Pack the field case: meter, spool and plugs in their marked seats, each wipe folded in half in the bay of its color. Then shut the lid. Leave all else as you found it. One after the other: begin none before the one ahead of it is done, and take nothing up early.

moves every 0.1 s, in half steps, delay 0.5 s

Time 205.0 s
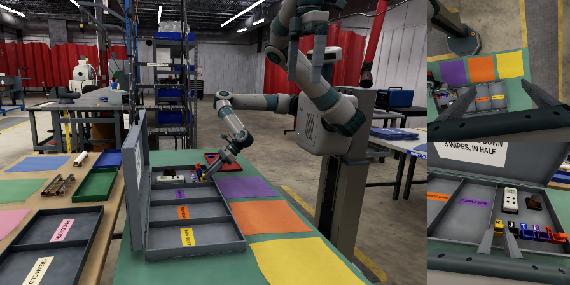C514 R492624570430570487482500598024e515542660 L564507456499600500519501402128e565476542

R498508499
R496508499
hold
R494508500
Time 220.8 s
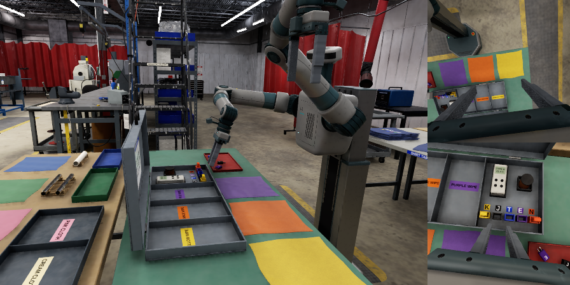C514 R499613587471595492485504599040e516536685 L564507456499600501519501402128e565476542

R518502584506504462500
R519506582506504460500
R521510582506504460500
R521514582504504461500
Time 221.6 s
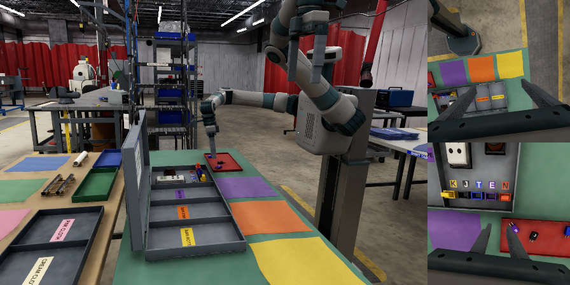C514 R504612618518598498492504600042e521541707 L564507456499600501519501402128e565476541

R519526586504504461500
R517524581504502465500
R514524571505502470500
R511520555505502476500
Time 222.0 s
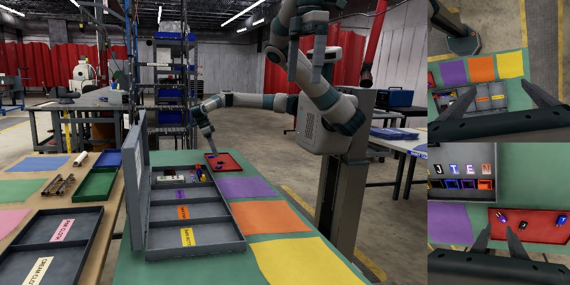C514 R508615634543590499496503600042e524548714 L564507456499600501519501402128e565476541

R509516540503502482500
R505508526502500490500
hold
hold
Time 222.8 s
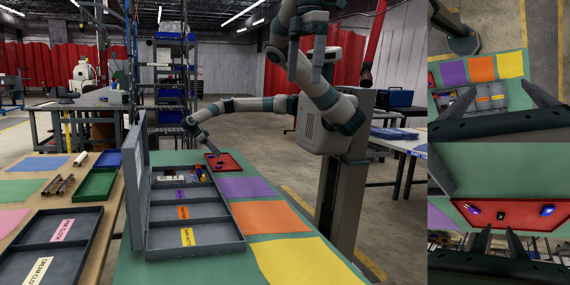C514 R513621655570571500500500600042e526556718 L564507456499600501519501402128e565476541

hold
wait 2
R500508500
R500516500498500499503
R500524500
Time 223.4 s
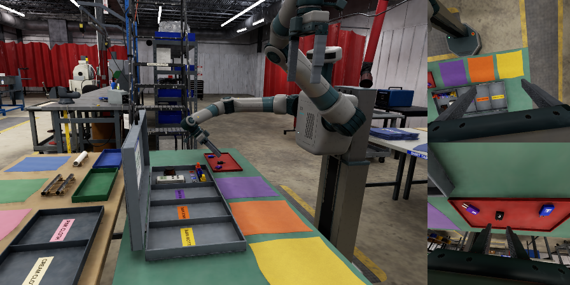C514 R513621655570571501499499600042e526556718 L564507456499600501519501402128e565476541

R501530503498502499493
R501534503
R501536503
R499534502
R499530502
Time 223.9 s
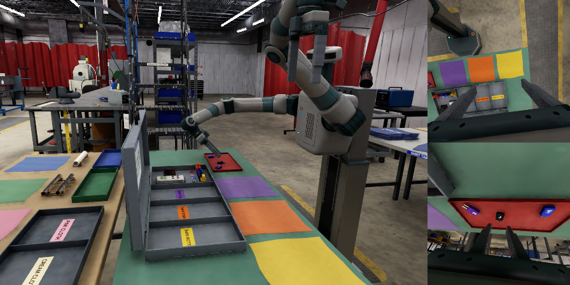C514 R513622655571571501499500600045e526557718 L564507456499600501519501402128e565476541

R500524500
R500520500500500500503
hold
R499506502500500500495
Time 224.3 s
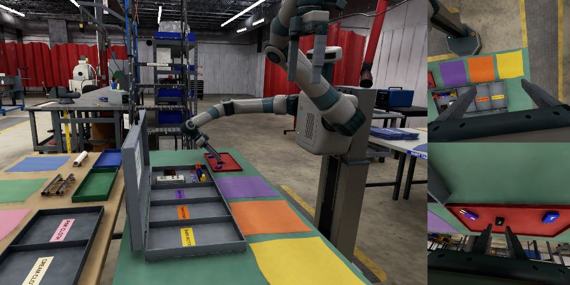C514 R513627655571570500500500600038e526560717 L564507456499600501519501402128e565476541

hold
R501502503
hold
hold
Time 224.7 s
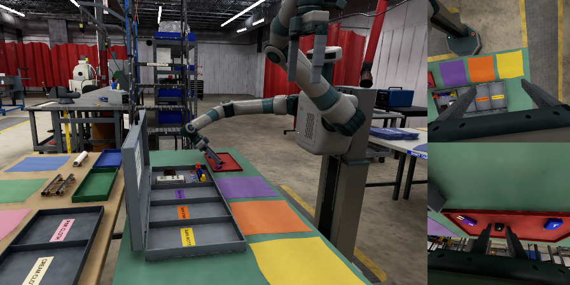C514 R513632655571571500500500600041e526562716 L564507456499600501519501402128e565476541

hold
R499504502500500500495
hold
R500502500500500500495
R502502501
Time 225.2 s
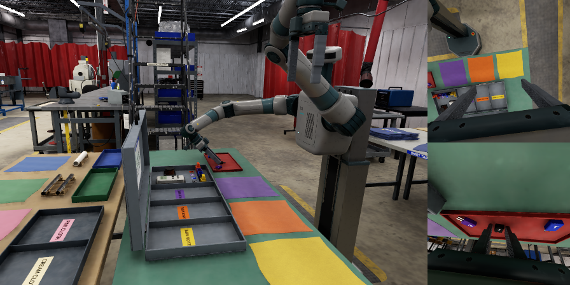C514 R513632655571571500500500600036e526562716 L564507456499600501519501402128e565476541

R502502501498500499495
hold
hold
hold
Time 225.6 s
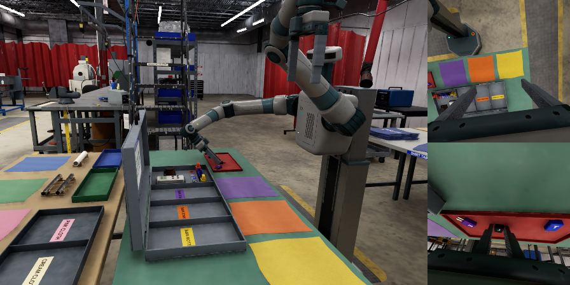C514 R513632655571570500500500600026e525562716 L564507456499600501519501402128e565476541

R499502502500500500495
hold
hold
hold
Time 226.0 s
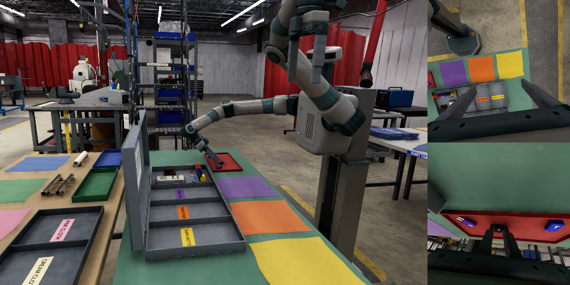C514 R513632654571570500500500600025e525562716 L564507456499600501519501402128e565476541

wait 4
R499480502499500504500
R500456500499500508500e489458485
R497438501498498516500e491444495
R496438499498498523500e493438497
R493450491496498528500
R491460479496498535500
R489468466495496537500
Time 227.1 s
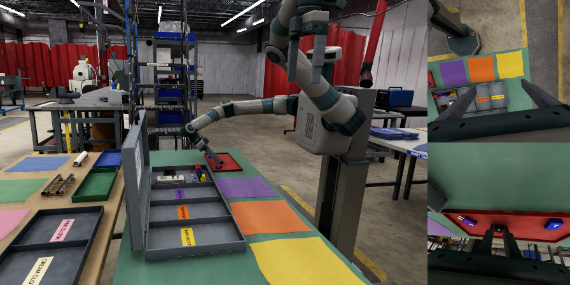C514 R513630654570571500500500600024e526562716 L564507456500600501519501402128e565476541

R486472456494496538500
R486474446494496538500
R487476438494498538500
R485478431494498538500
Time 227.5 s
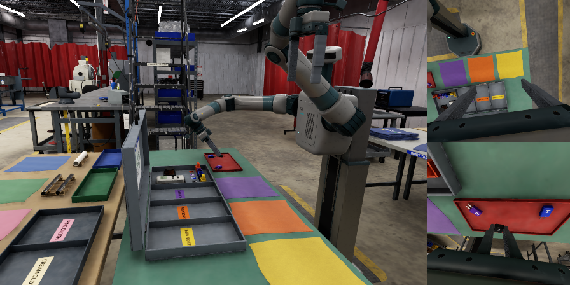C514 R512620653559581500498501600024e527553722 L564507456499600501519501402128e565476541

R482482427494498538500
R481488425496496539500
R482492423496496539500
R480494422496496539500
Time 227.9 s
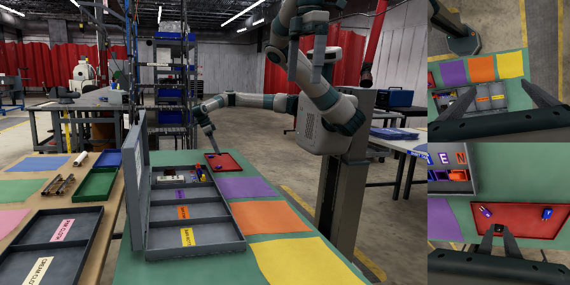C514 R509614645538592499495503600024e529546725 L564507456500600501519501402128e565476541

R479494426494496538500
R479498426494496538500e461468392
R479500424494496538500
R479498418494496538500
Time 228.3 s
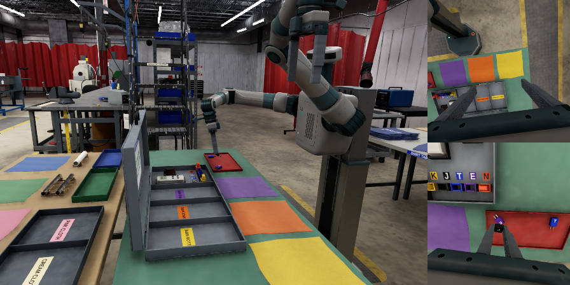C514 R506611631515599497493504600024e527542721 L564507456500600501519501402128e565476541

R480498411496496539500
R480500405496496539500
R480500405496496539500
R480500409494496538500
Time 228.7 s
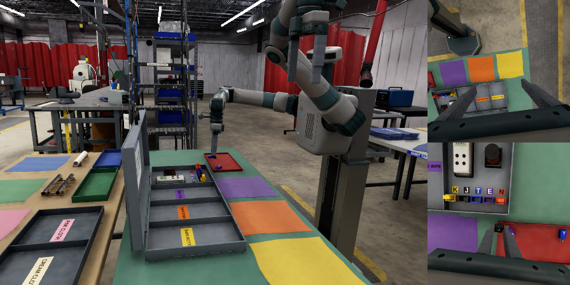C514 R502610617492600495490504599024e523538713 L564507456499600501519501402128e565476541

R479500418494496538500e481494352
R475500429494496538500
R472500443496496539500
R472506462497496537500
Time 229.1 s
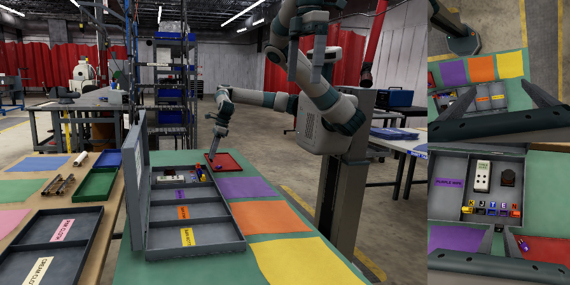C514 R499610601469595493486503599024e519536700 L564507456499600500519501402128e565476541

R474514479496498533500
R479524492497498526500
R485528499497498518500
R491524501498498510500
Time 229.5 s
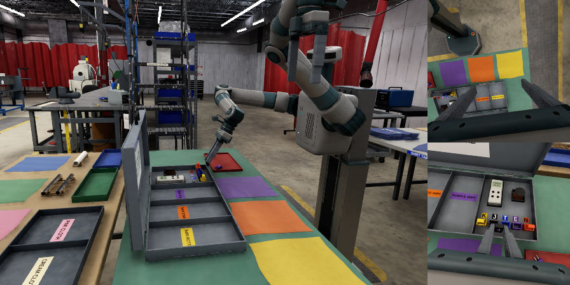C514 R494609586448585490484502599024e516535684 L564507456499600500519501402128e565476542

hold
hold
R500502504
hold
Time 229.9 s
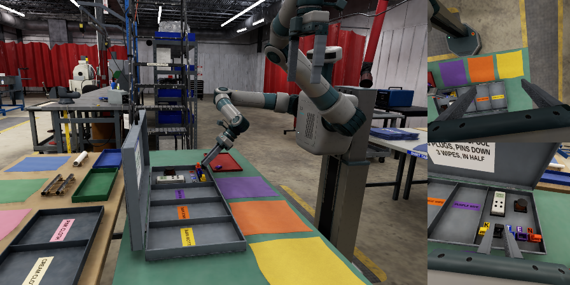C514 R490612582433573487482500598024e515539677 L564507456499600501519501402128e565476542

hold
hold
R500502504501500503500
R500502506
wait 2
